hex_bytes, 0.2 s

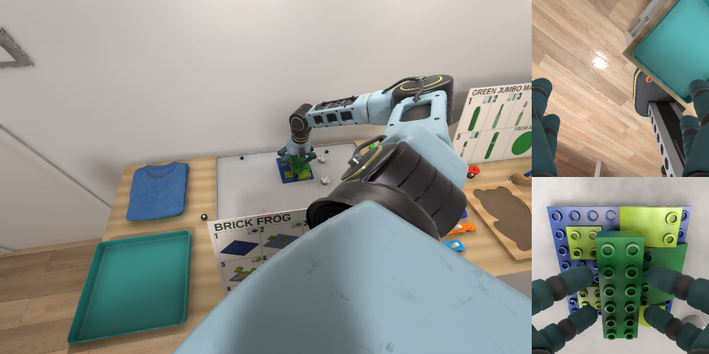R 118 635 513, 1 100 0, 98 -1 18, 37, tips 19 -27 111, 19 27 111, -19 27 111, -19 -27 111. L -528 307 -56, 0 100 0, 67 0 74, 112, tips 19 66 131, 19 -66 131, -19 -66 131, -19 66 131. Base. Head -48 55. Camera 677, 0 82 57, 100 0 0

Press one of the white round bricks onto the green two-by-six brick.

7D782A74F800800800A9A800800800800800800800800800800800800800800800800800800000800800800800800800800800800800800800800800800800800
